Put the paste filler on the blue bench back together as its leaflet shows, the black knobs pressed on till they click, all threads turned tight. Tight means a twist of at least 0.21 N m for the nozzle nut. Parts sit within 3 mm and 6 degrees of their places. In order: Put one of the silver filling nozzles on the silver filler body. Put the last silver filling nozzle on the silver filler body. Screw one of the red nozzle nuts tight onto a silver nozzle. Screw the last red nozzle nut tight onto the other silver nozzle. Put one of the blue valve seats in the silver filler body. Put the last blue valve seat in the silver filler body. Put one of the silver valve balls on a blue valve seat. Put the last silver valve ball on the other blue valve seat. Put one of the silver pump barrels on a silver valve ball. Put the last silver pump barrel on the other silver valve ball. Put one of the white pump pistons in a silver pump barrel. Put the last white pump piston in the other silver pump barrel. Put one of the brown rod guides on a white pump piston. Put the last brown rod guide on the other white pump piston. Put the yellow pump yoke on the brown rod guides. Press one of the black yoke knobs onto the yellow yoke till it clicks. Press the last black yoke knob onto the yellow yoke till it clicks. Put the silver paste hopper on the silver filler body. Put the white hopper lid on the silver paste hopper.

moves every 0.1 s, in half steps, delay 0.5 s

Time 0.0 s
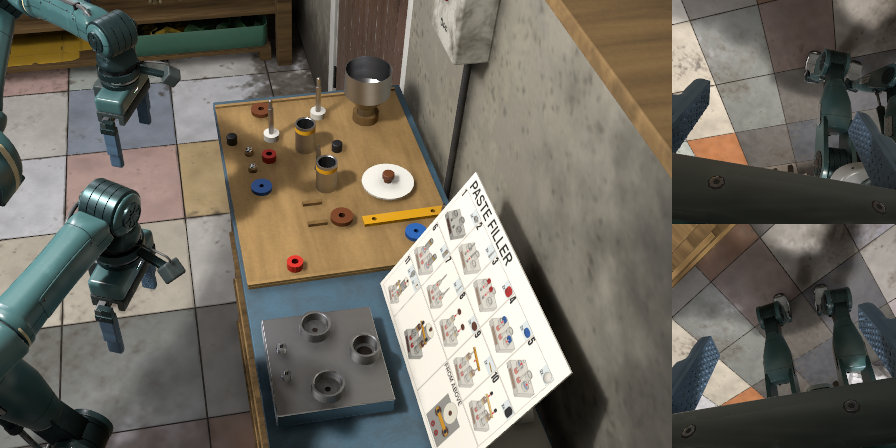C545 R435746440500600500476500403110e398703376 L421744533501600500476500403110e362699580

hold
R492500489
R480500470
R466500446
R450500425
R442498413
R443498411
R443500411e434508419
R440500410
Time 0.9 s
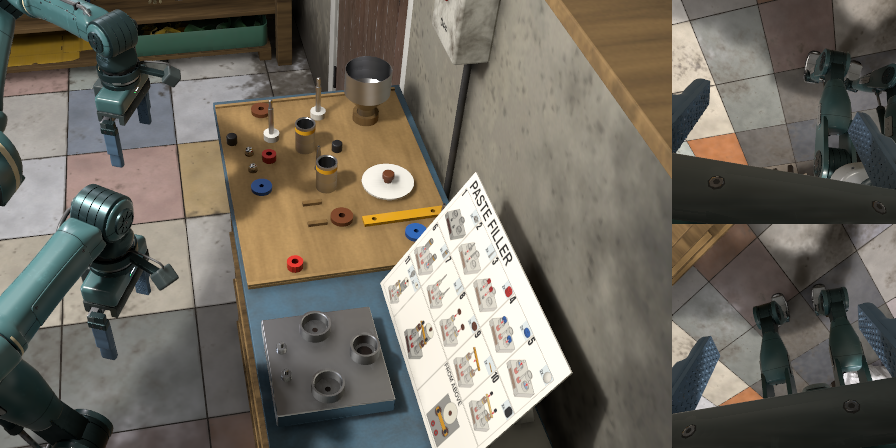C545 R431746434500600500476500403110e395704369 L421744533501600500476500403110e362699580

R440498410
R441498409
R441500409
R440500410e410526444
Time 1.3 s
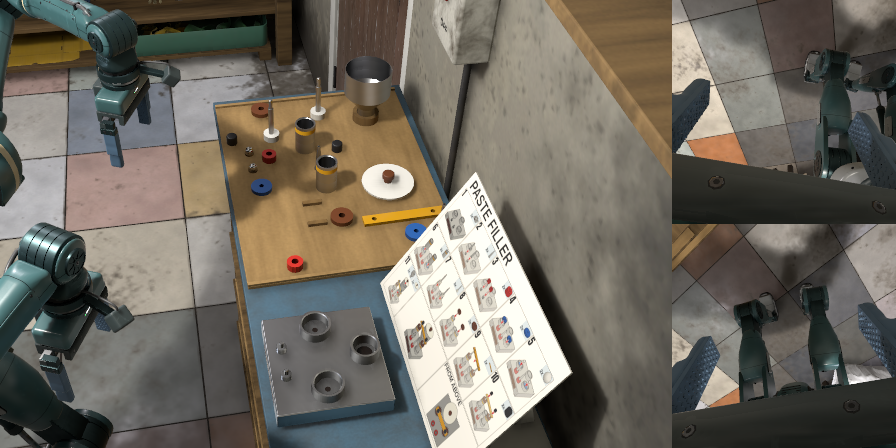C545 R419746415501600501476501403110e383706350 L421744533501600500476500403110e362699580

R441500412e405528450
R443500411e407534461
R451500422e419536470
R461498439e437526481
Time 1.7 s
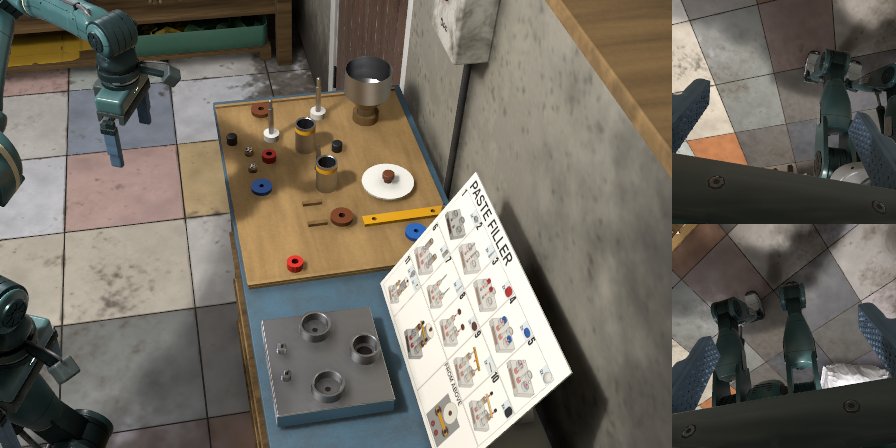C545 R407746396501600501476501403110e365711335 L421744533501600500476500403110e362699580

R476498463e461514491
R491500484
hold
hold
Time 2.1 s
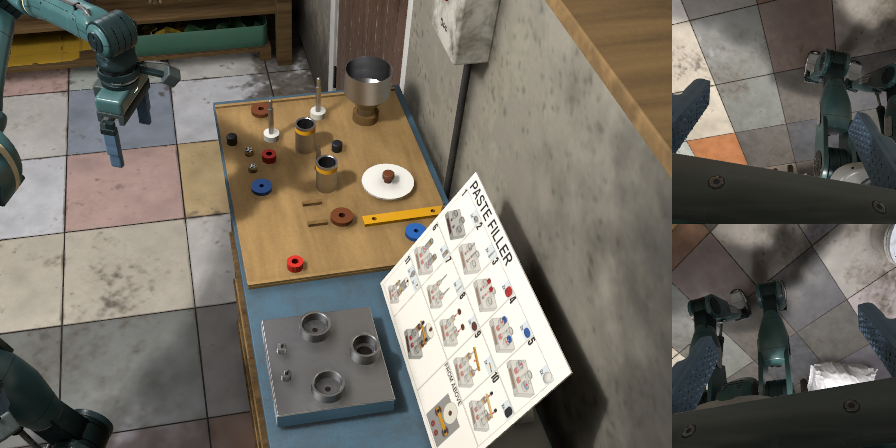C545 R395746378501600501476501403110e346718326 L421744533501600500476500403110e362699580

R500500500
R500496500 L500496500
R500484500e500484500 L500484500e500486500
R500470500e500468500 L500470500e500470500
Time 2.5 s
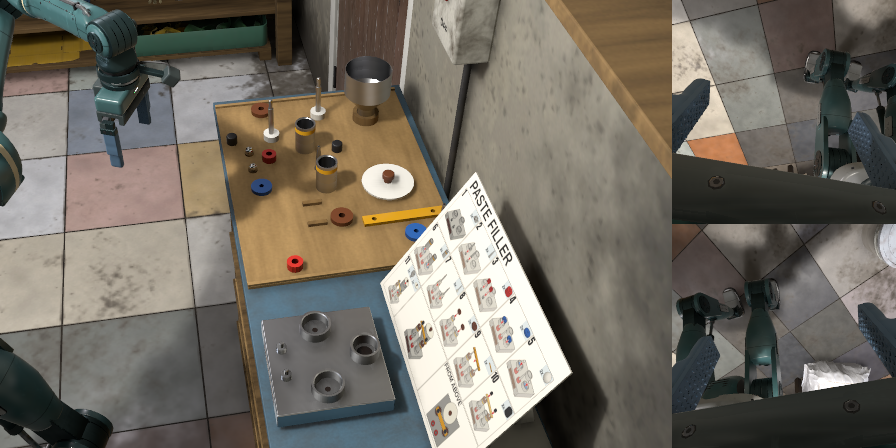C545 R391746373501600500476501403110e341720325 L421744533501600500476500403110e362699580

R500458500e500458500 L500458500e500458500
R500448500e503454500 L500448500e499454498
R500448500e504454502 L500448500e499454498
R498456501e503458500 L500456500e500456500
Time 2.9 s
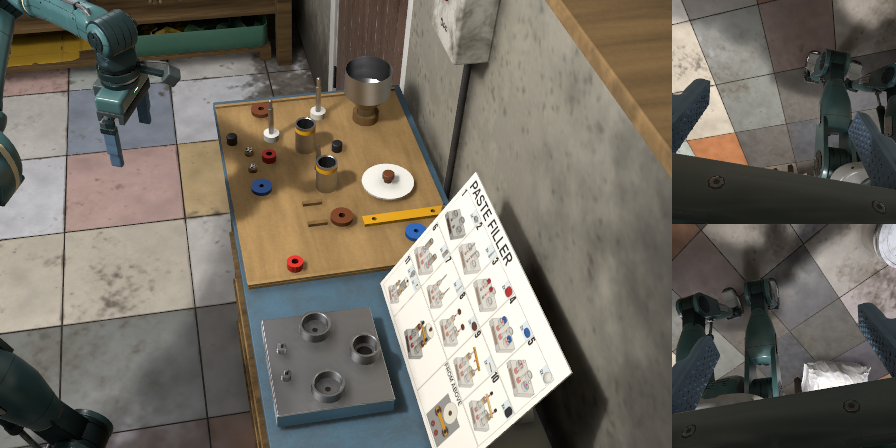C545 R391745373500600500476500403110e341719325 L421742533501600500476500403110e362698580

R498458501e500456500 L500458500e500456500
R500458500e500456500 L500458500e500456500
R500458500e500456500 L500456500e500456500
R500456500e500456500 L500456500e500456500
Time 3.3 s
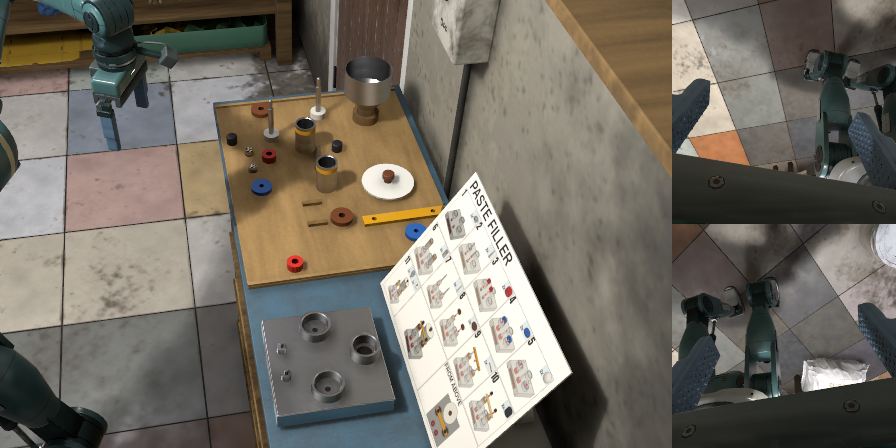C545 R391734373501600500476500403110e341709325 L421732533501600500476500403110e362688580

R500456500e500456500 L500456500e500458500
R500458500e500458500 L500460500e500458500
R500466500e497460500 L500466500e501462502
R500480500e496470498 L500478500e502470503
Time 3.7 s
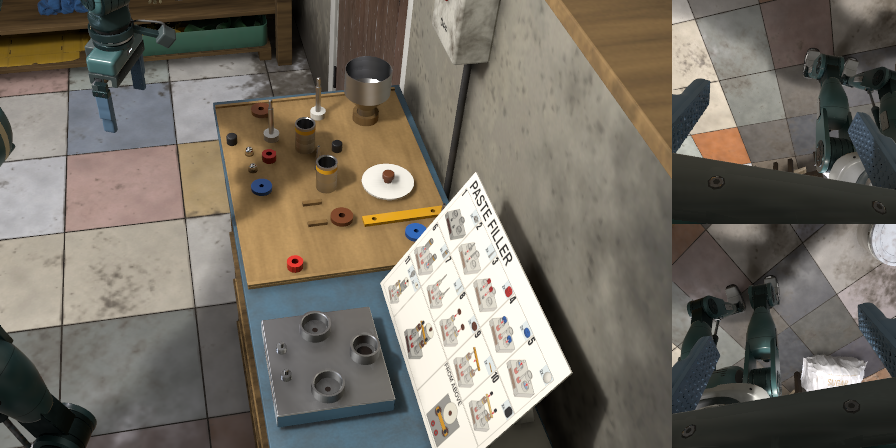C545 R391725373500600500476500403110e341700325 L420723533501600500476500403110e362679580

R500492500
hold
hold
hold
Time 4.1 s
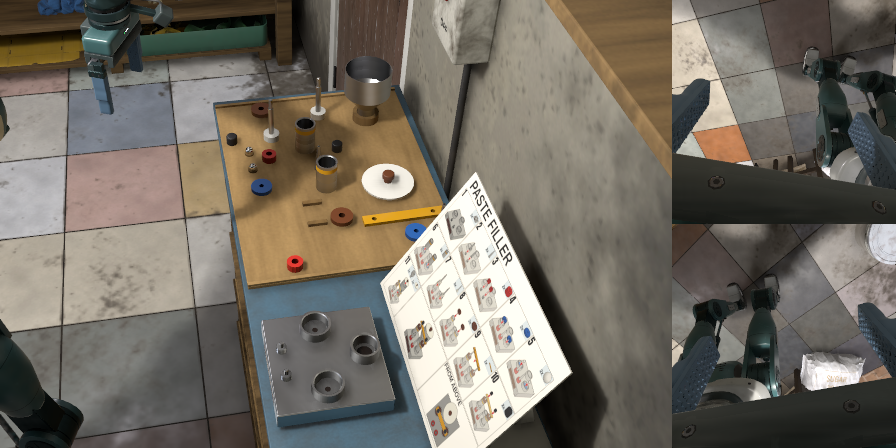C545 R391716373500600500476500403110e341691325 L420714533501600500476500403110e362670580

hold
B501501500
B508505499
B518512496
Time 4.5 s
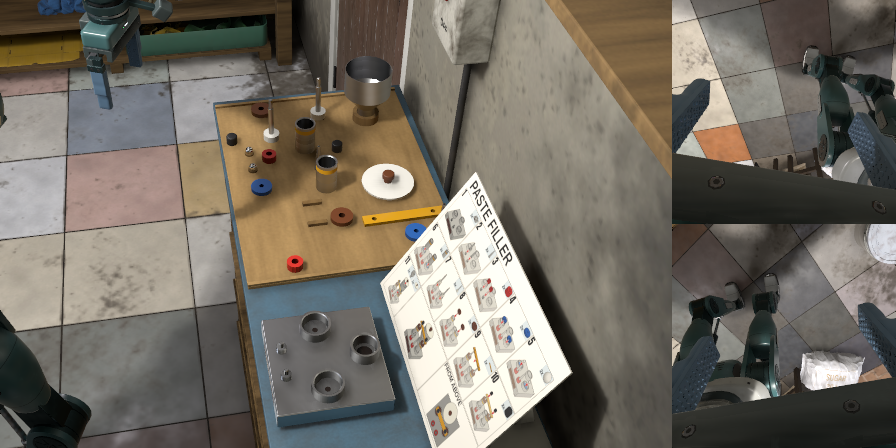C545 R391716373500600500476500403110e341689325 L421713533501600500476500403110e362668581

B528519494
B536525493
B543529492
B548532491
B551533490
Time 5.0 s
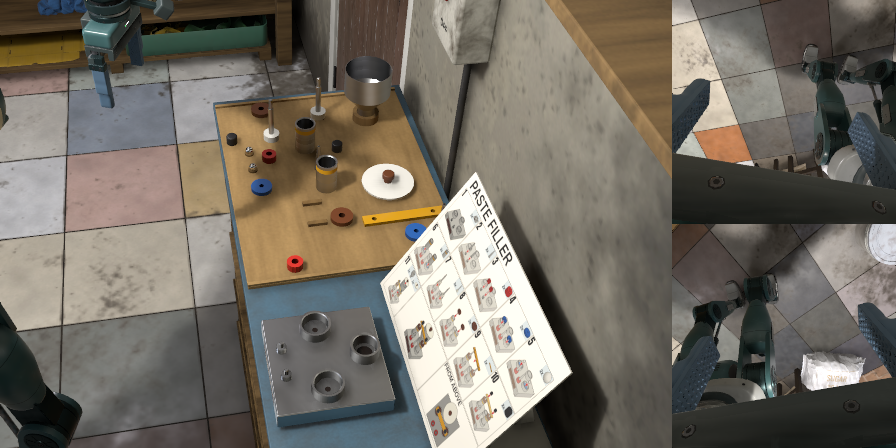C545 R394715374501600500476501403110e344689326 L424713534501600500476500403110e367668582

B551533490
B548532490
B544529491
B537525493
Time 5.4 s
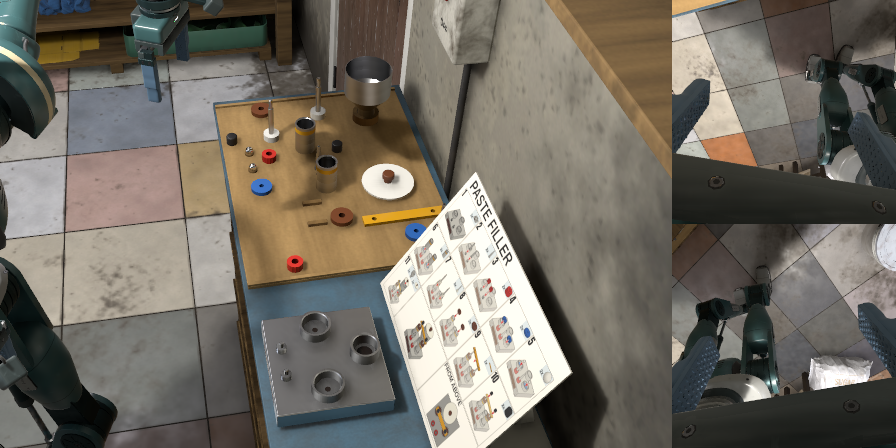C545 R412715380501600500474500404110e361689334 L446713539501600500473500404110e389668588

B529519495
B519513496
B509506498
R496500498 L496498498
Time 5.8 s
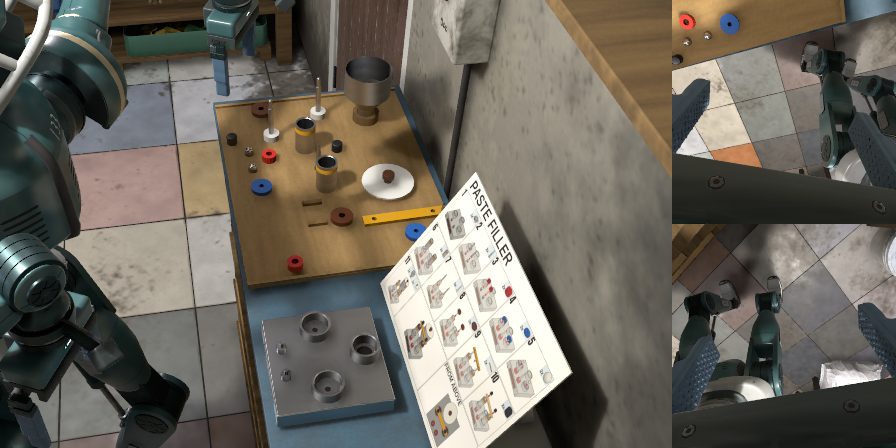C545 R434715386500600500471500404110e381689341 L472713544501600500471500404110e417668595

hold
hold
hold
hold
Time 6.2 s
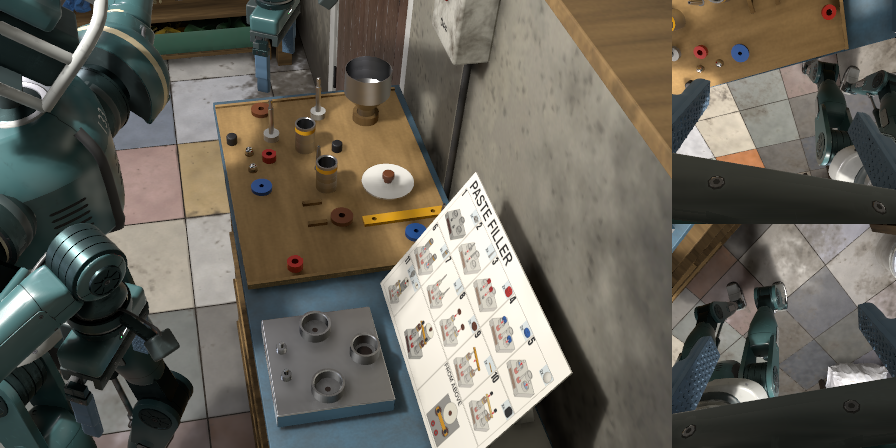C545 R444715388500600500470500405110e390689344 L484713546500600500470500405110e429668597

hold
hold
hold
L502504503
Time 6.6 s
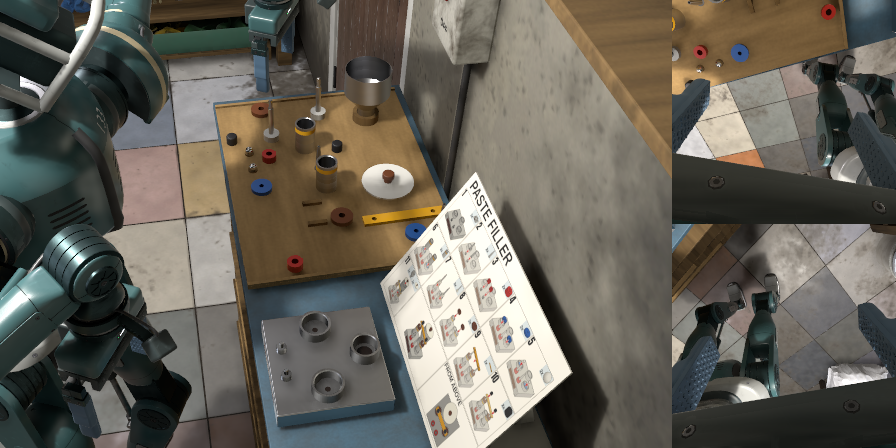C545 R443715388500600500470500405110e389689344 L483713546501600500470500405110e428668597

L506510508499498498500
L512518516499496498500
L515524524497496500500
L518534529497496500500
L521542532499496498500
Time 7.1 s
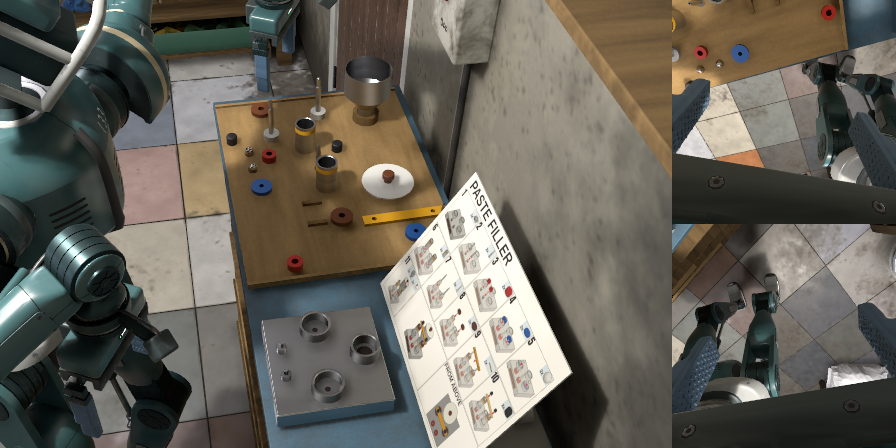C545 R443715388500600500470500405110e389689344 L483713546501600500470500405110e429668597

L521550536499494498500
L521558539499496498500e492530513
L519564540499498498500e496540515
L517568537e498538514
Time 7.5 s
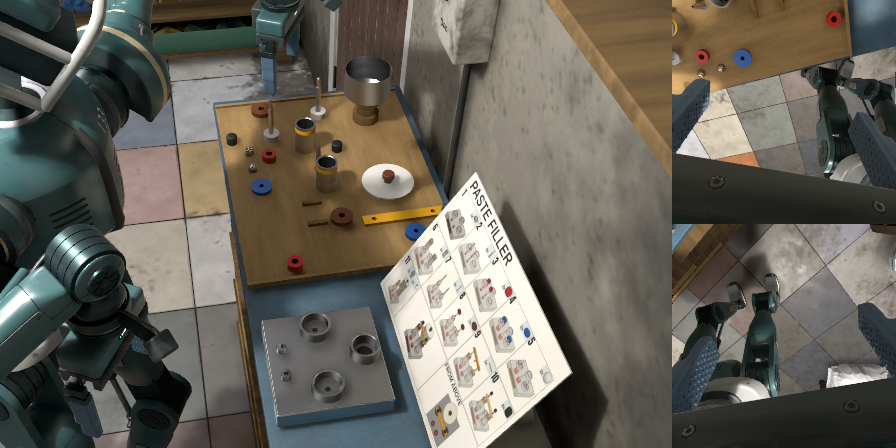C545 R443715388500600500470500405110e389689344 L487719551501600498472498404110e428672599

L513572535e501538512
L510574530501502502500e503536510
L508572524501504502500e506536508
L505570521504506502500e507532507
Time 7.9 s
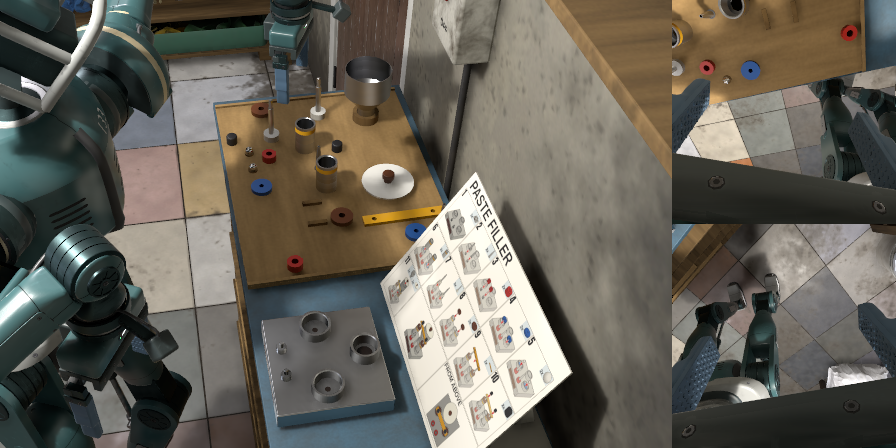C545 R443716388500600500470500405110e389689344 L491731559502600497475497403110e427679602

L503564518504506502500e509530506
L499556513503506500500e505526504
L499546508503506500500e502518503
L497536507503506500500e506516501
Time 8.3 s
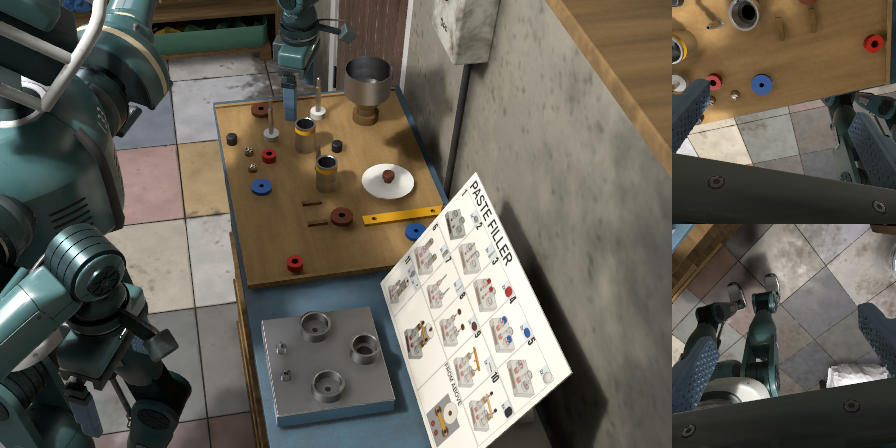C545 R443716388500600500470500405110e389689344 L494746565502600497474497404110e427687604

L499524506e503510500
L500514503501502502500e501504502
Le503504500
hold
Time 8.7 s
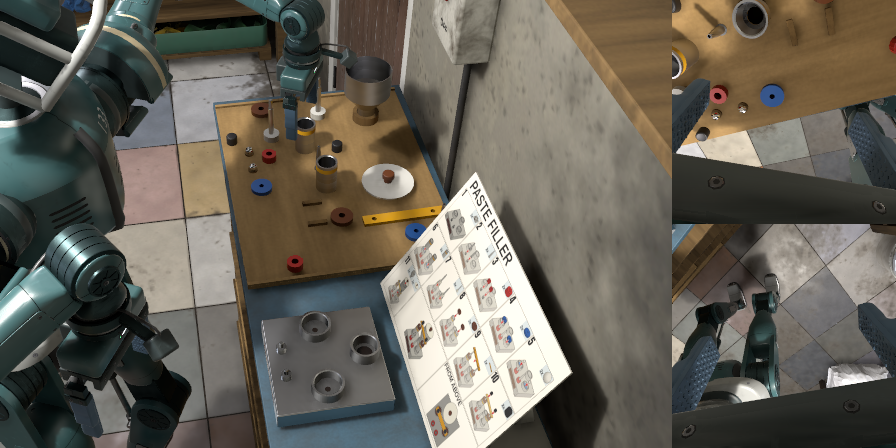C545 R443716388500600500470500405110e389689344 L494759568500600499469499405110e429692605

hold
L500500500
L501500502
L504500509500504500500
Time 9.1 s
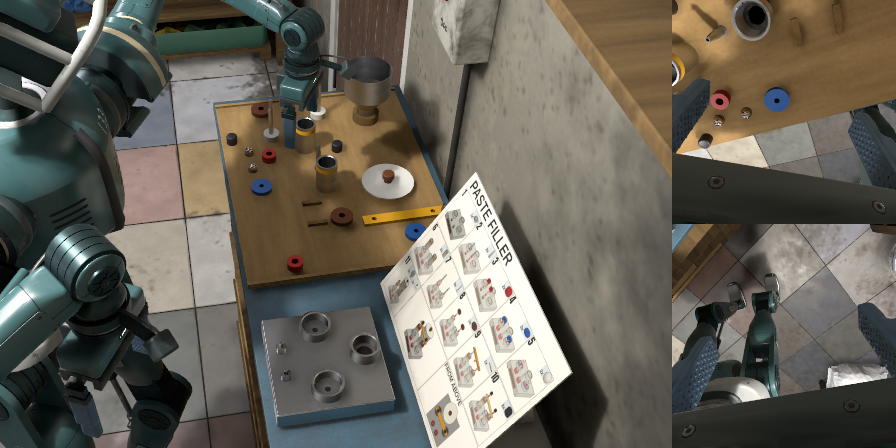C545 R443715388500600500470500405110e389689344 L494762569500600500467500405110e430694605

L508504521499512498500
L515526541499520498500
L522548558500526500460
L527562564500530500460
L526566563500530500460
L522570558502528499460
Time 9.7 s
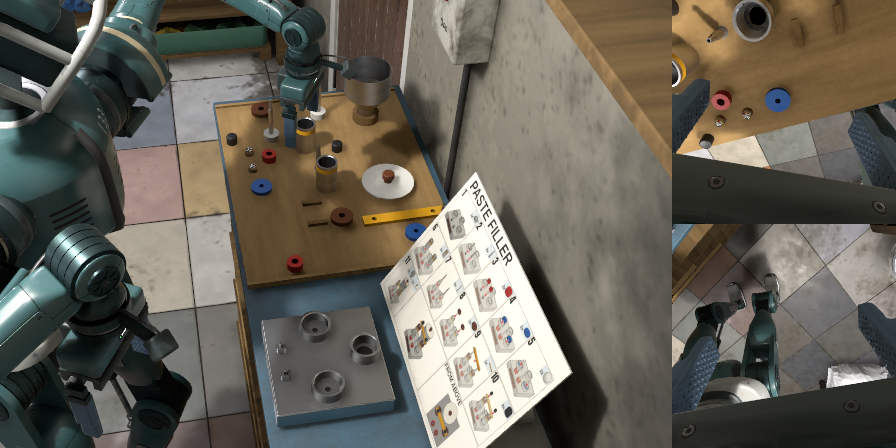C545 R443715388500600500470500405110e389689344 L495762570500600500465500406110e429693605

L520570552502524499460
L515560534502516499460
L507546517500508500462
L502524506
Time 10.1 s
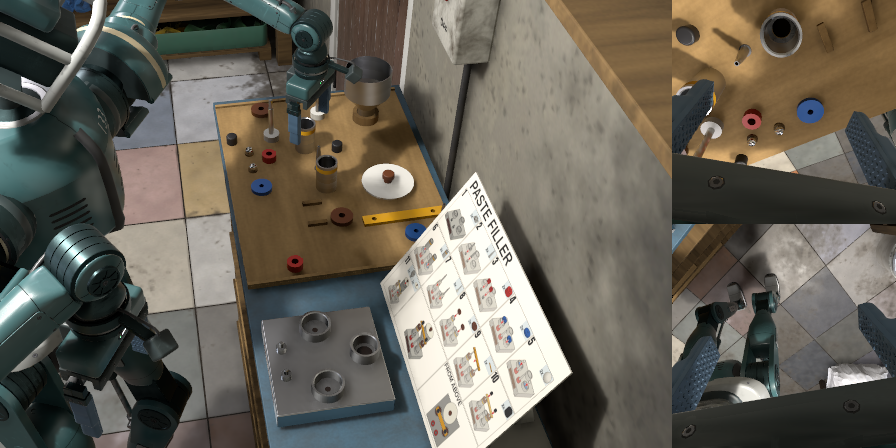C545 R443715388500600500470500405110e389689344 L499773582500600499448499415096e432695605

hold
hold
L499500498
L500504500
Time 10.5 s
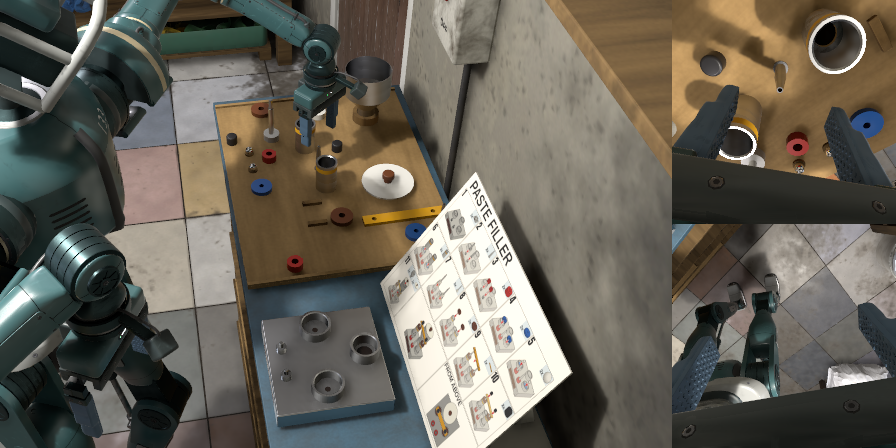C545 R443715388500600500470500405110e389689344 L503787591500600500435500424060e438698605

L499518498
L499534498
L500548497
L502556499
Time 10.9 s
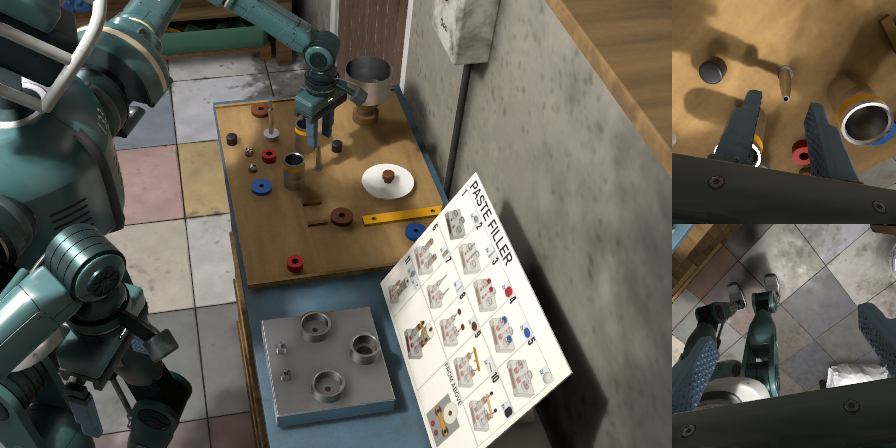C545 R443715388500600500470500405110e389689344 L503789592500600500435500424035e438698604

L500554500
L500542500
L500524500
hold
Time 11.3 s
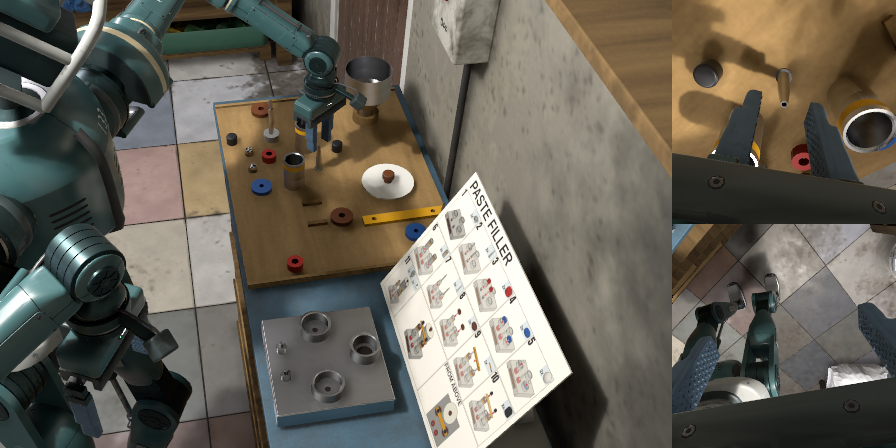C545 R443715388500600500470500405110e389689344 L503794591500600500435499424035e440700604

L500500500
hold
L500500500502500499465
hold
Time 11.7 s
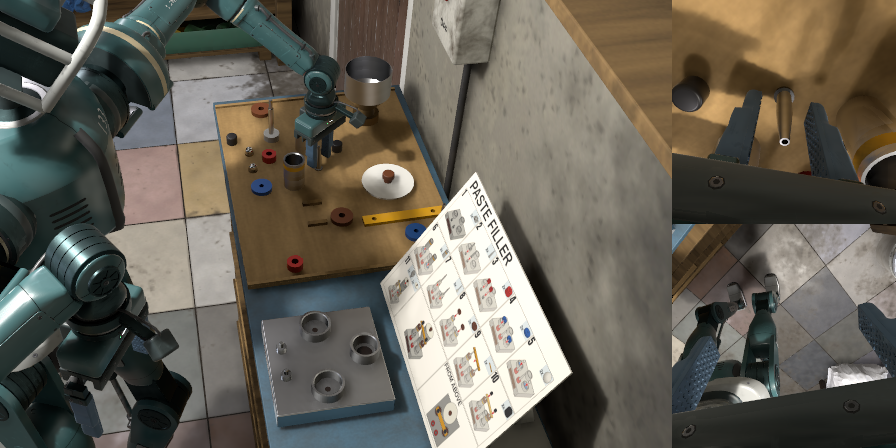C545 R443715388500600500470500405110e389689344 L503804591500600499435499424035e444704603

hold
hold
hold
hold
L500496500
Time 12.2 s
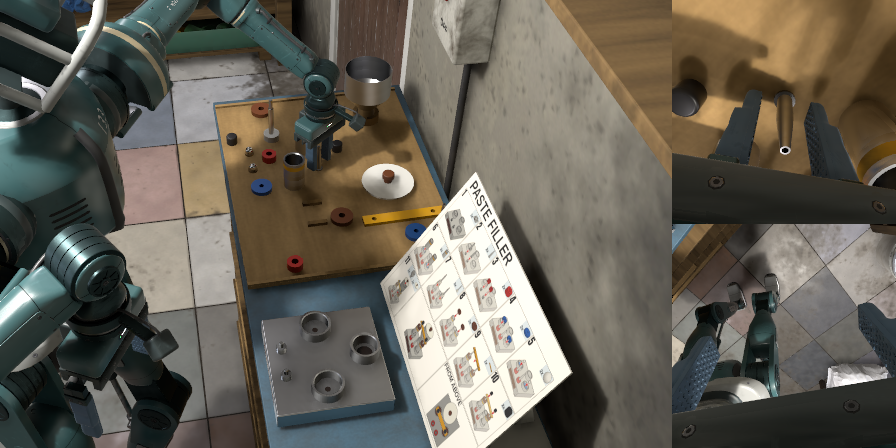C545 R443715388500600500470500405110e389689344 L503804591500600500435500424031e444704603

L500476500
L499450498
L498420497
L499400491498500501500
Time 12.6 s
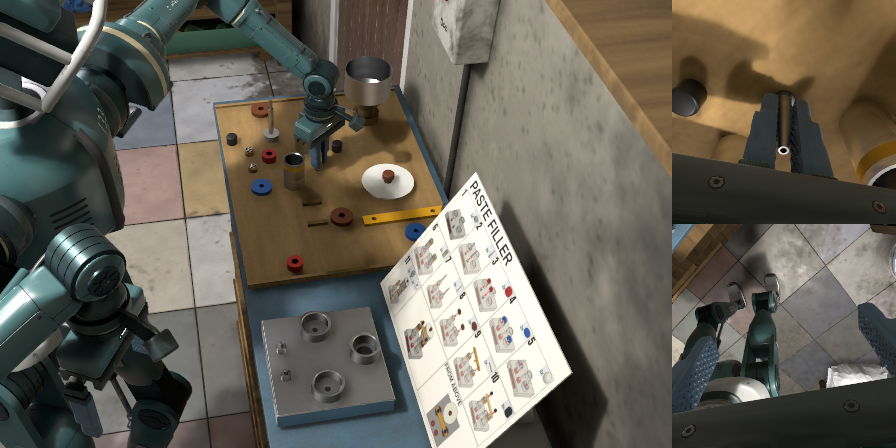C545 R443715388500600500470500405110e389689344 L503804591500600500435500424011e444704603

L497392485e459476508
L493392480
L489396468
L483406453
